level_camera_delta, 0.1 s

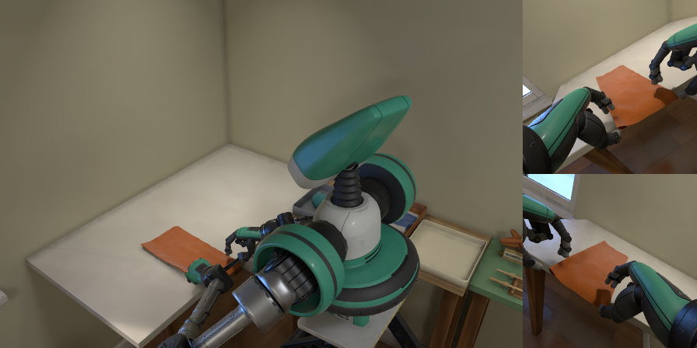R -87 1032 1187, -37 93 -8, -83 -29 48, 41, tips 15 19 125, 24 75 125, 6 75 126, -10 40 66, -21 39 60. L -176 1030 1070, -1 93 36, 68 27 -68, 42, tips 15 -19 124, 24 -75 125, 6 -75 125, -10 -40 66, -21 -39 59. Base. Camera 1072, 0 51 86, 100 0 0

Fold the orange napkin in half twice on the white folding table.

R503507495499500501501t500499500i500500500m500500500r500500501l500500501 L513510507503500501501t500500500r500499500l500500500 B500500500
